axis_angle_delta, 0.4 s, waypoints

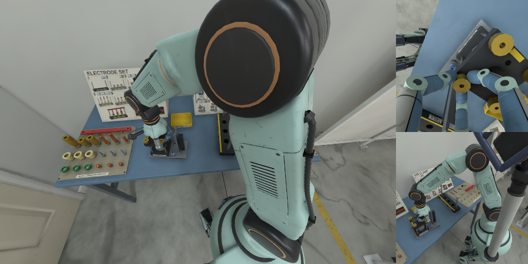R 395 205 1007, -1 0 -100, 95 -30 -1, 19, tips 0 -17 147, 14 9 146, -16 9 146. Base. Head -24 54. Camera 39 181 1520, 53 -24 -81, -41 -91 0

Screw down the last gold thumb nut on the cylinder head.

position: 0.0 -0.1 0.1; rotation: -0.01 -0.06 1.00 0.6; gripper: 1.8; thumb: 0.0 -0.2 0.0; index: 0.1 0.0 0.0; middle: -0.1 0.1 0.0
base: 0.0 0.0 0.0
